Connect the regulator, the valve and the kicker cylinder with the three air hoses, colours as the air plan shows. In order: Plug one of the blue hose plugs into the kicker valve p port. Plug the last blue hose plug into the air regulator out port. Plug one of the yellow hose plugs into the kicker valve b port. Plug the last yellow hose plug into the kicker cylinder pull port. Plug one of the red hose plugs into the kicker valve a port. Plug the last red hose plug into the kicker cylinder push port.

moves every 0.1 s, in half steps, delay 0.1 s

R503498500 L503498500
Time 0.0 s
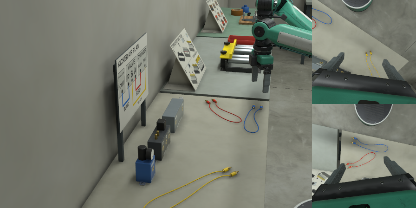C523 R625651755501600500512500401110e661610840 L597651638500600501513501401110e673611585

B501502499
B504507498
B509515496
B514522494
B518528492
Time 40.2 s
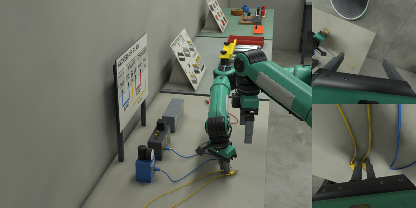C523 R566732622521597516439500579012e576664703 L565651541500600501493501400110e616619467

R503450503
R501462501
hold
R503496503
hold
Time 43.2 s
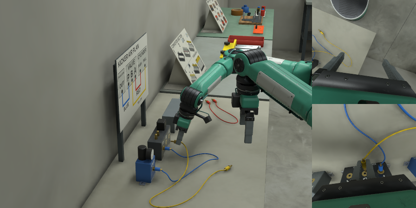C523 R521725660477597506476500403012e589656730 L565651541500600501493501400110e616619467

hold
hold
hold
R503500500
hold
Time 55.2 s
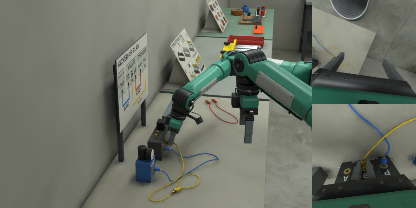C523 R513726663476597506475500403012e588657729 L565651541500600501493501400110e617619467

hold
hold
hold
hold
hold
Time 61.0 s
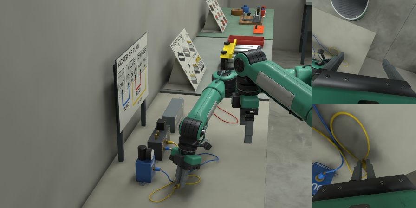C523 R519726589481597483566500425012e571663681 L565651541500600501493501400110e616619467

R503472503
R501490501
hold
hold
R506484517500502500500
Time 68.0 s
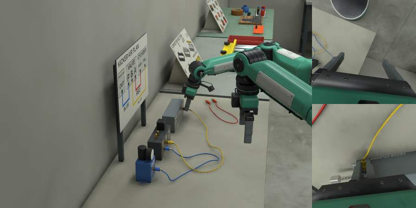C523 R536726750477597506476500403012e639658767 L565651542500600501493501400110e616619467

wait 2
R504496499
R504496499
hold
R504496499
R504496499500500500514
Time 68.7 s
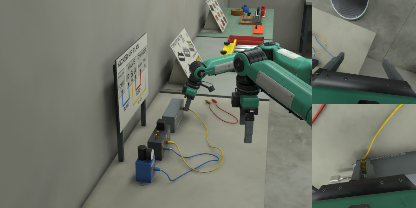C523 R536726750476597506476500403012e639658767 L565651542500600501493501400110e616619467

hold
hold
hold
hold
R508482500500502500500
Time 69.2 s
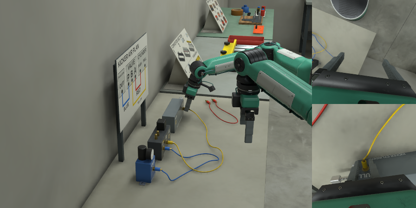C523 R536726750476597506476500403026e640658767 L565651542500600501493501400110e616619467

R518462501500504500500
R537452526501518501500
R555456555501534501503
R566470584500548500500
R570486599500558500505
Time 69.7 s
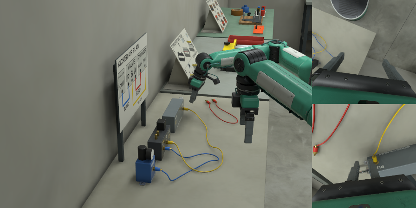C523 R547716762478597512453500412029e652657770 L566651542500600501493501400110e616619467

R573498605500562500500
R573504602500562500500
R565516591500556500500
R555528578501546501500
R538532552501530501500
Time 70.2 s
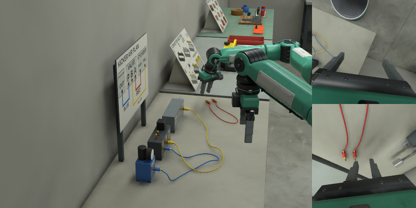C523 R565719789487597522414500449031e665658772 L565651542500600501493501400110e616619467

R521530527500516500500
R510520510501508499500
hold
hold
R503496497
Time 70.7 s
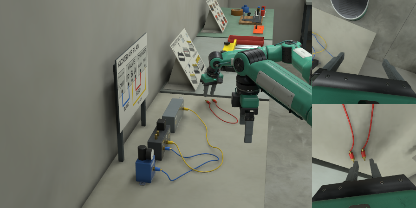C523 R568724793489597523410500457031e666659772 L565651542500600501493501400110e616619467

hold
hold
R500496497
hold
R500496497
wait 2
R503520494
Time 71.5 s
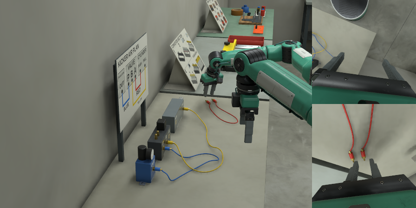C523 R568724792489597523410500456031e666659772 L565651542500600501493501400110e616619467

R506544489
R507550490
R503540494
R503522497
hold
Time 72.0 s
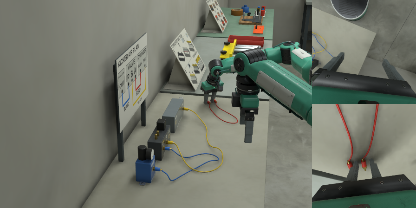C523 R569735791489597523410500456031e665660772 L565651542500600501493501400110e616619467

hold
R501496499500502500468
hold
R501498499
hold
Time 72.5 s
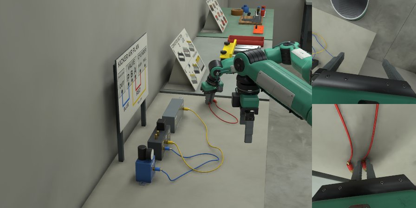C523 R569735791489597523410500457012e665660772 L565651542500600501493501400110e616619467

R503494497
R503474497
R501452499
R501446499
R501452499
R501472499
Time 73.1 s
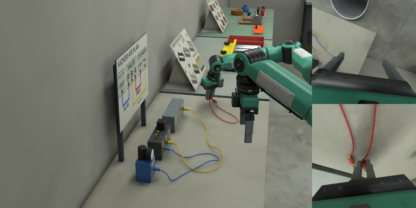C523 R569726791489597523410500457012e667659772 L565651542500600501493501400110e616619467

R501488499
R501496499
hold
R501494496
R500480486500496500500
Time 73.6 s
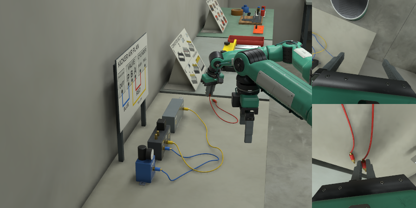C523 R569723790489597523410500457012e667659772 L565651542500600501493501400110e616619467

R496462473500490500500
R490440453500486500500
R486428432500482500500
R479430411500478500500
R473438397500476500500e466486497 Le499498501
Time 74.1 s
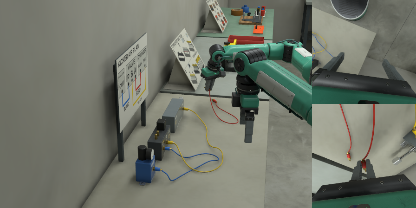C523 R565708775485597521417500444012e666658772 L565651542500600501493501400110e616619467

R468452388500476500500
R465462383500476500500
R465476380499476499500
R465482380499478499500
R464490378499478499500e425486484
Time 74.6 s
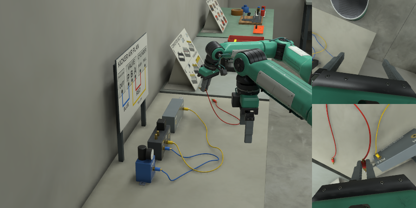C523 R554699740482597517433501425012e651654770 L565651542500600501493501400110e616619467

R464494378499476501500e424482480
R462498380499476501500
R462506380500478500500
R462514380500478500500
R461522381499476501500
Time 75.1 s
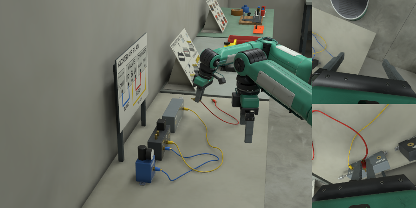C523 R544701709479597513450501414012e628651762 L565651542500600501493501400110e616619467

R462530385497476500500e412502452
R464540390499478499500e414506447
R461550395499478501500e418512443
R461560404499478501500
R459562425500482500500
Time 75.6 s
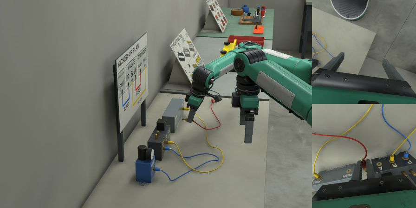C523 R533714679477597507470500405012e605654747 L565651541500600501493501400110e616619467

R459560448500488500500
R469548474499494501500
R479534499
R490516507
R499504504
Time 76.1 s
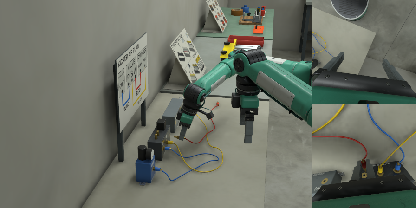C523 R525725672477597506475500403012e597660740 L565651541500600501493501400110e617619467

hold
hold
hold
hold
R503498503
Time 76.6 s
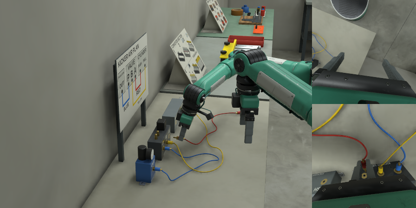C523 R525726672476597506475500403012e597660740 L565651541500600501493501400110e617619467

R504498504
hold
hold
hold
hold
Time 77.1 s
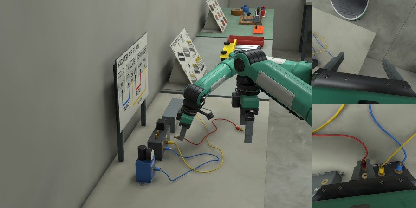C523 R525726673476597506475500403012e598660740 L565651541500600501493501400110e617619467

hold
hold
R500498503
R494498506
R493498507
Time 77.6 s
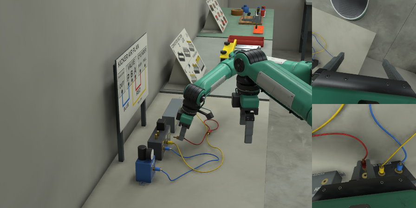C523 R525726673476597506475500403012e598660740 L565651541500600501493501400110e617619467

R494498506
R494498506501500501500
R493498507
R493498507
R494496506
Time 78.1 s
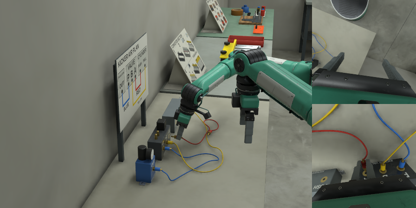C523 R522726675476597506475500403012e598660740 L565651541500600501493501400110e617619467

R493498504
R493498504
R493498504
R492498503
R492498503
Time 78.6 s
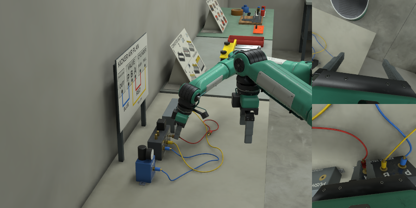C523 R520726676476597506475500403012e597660739 L565651541500600501493501400110e617619467

R490496504
R487496504
R487496504
R487496504
R486496506
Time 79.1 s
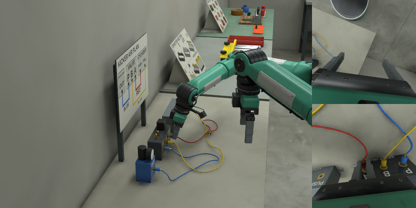C523 R518726676478597506475501403012e596660738 L566651541500600501493501400110e616619467

R482496507
R479496507
R482496507
hold
hold
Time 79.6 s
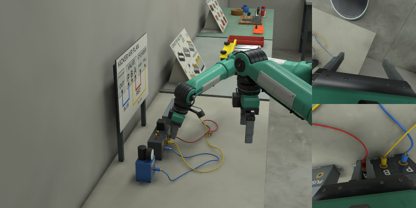C523 R517726677478597506475501403012e595660737 L566651541500600501493501400110e616619467

hold
hold
R494496503
R501496501
R506496500
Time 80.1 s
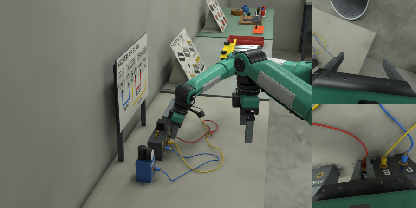C523 R517726676477597506475501403012e595660738 L565651541500600501493501400110e616619467

R507496499
R507496499
hold
hold
hold
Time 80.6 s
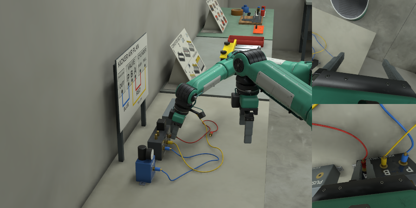C523 R517726676476597506475500403012e596660739 L565651541500600501493501400110e617619467

hold
hold
hold
hold
hold
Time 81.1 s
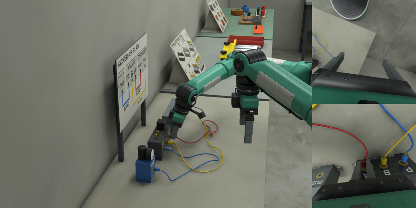C523 R517726676476597506475500403012e596660739 L565651541500600501493501400110e617619467

hold
hold
hold
hold
hold
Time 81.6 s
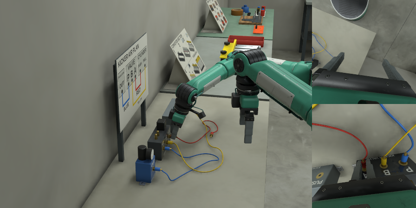C523 R517726676476597506475500403012e596660739 L565651541500600501493501400110e617619467

hold
hold
hold
hold
hold
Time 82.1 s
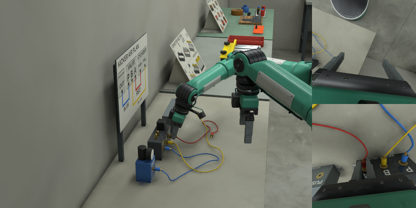C523 R517726676476597506475500403012e596660739 L565651541500600501493501400110e617619467

hold
hold
hold
hold
hold
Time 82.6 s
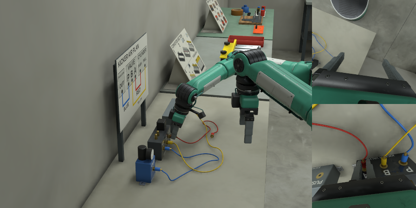C523 R517726676476597506475500403012e596660739 L565651541500600501493501400110e617619467

hold
hold
hold
R503498500500500500500
hold
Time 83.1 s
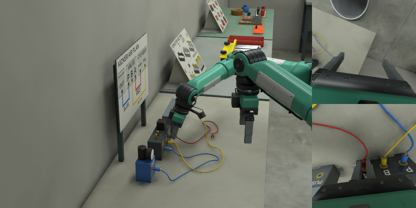C523 R517726676476597506475500403012e596660739 L565651541500600501493501400110e617619467

hold
hold
R503498500500500500515
hold
hold
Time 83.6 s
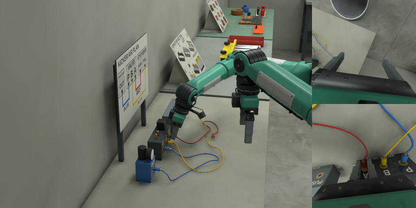C523 R517726676476597506475500403027e596660738 L565651541500600501493501400110e617619467

hold
R503496500
R508480500
R516460499500504500500
R524454501499522499500
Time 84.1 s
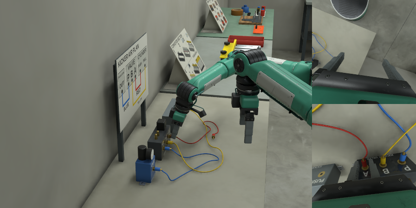C523 R519722676476597507474500403027e597658739 L565651541500600501493501400110e617619467

R530456504499544499500
R530470510500560500500
R527486513500566500500
R527496513500568500500
R528498511500570500500
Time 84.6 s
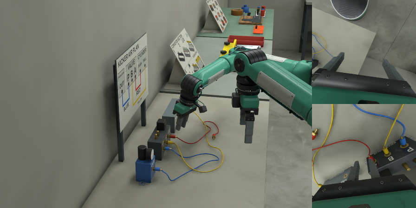C523 R526715679483597518427500432027e597656739 L565651541500600501493501400110e617619467

R530500513500570500500
R530500513500570500500
R528498511500570500500e496500496
R528498511500570500497e496498496 Le499494501
R528498511500570500497
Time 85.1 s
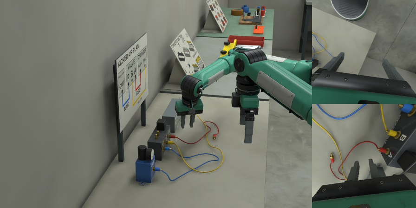C523 R534715682500597525400500500024e596656738 L565651541500600501493501400110e617618467

R528498511500570500500
R528498509499568501500
R528500509499568499500
R528500509499570499500
R528498509500570500500
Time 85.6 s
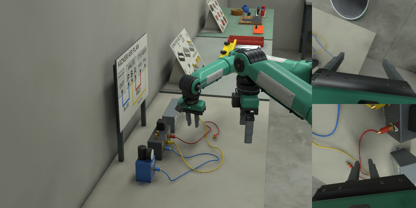C523 R542715685515597520422500562024e598659740 L565651541500600501493501400110e617618467

R528498509500570500500
R527498507500570500500e516502516
R525498506500568500500e516498516
R525498506500568500500 L503498500
R525498506499570499500
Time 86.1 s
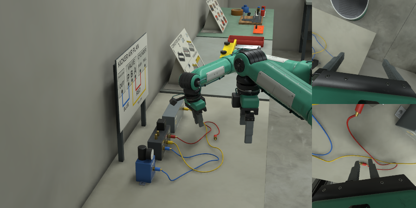C523 R548715687524597506478499597024e603659746 L565651541500600501493501400110e617619467

R525498506499570499500
R525500506500570500500
R524500504500570500500
R523498506499570501500
R523498506499568501500
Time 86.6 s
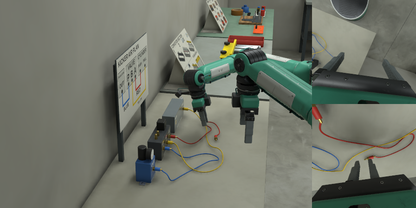C523 R555715688522597489544500590024e613661753 L565651541500600501493501400110e617619467

R521498507499568499500
R521498507499570499500e538494524
R521502507500570500500
R520504506500570500500
R520512509497568500500
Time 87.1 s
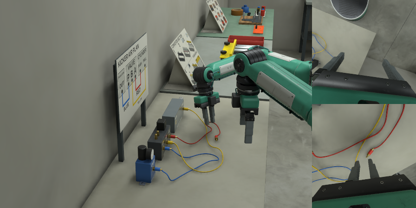C523 R560716690511597477591500542024e625661761 L565651541500600501493501400110e617619467

R520520509497568500500
R518524507500564500500
R516528507500556500500
R511522506500542500500
R508514503500528500500
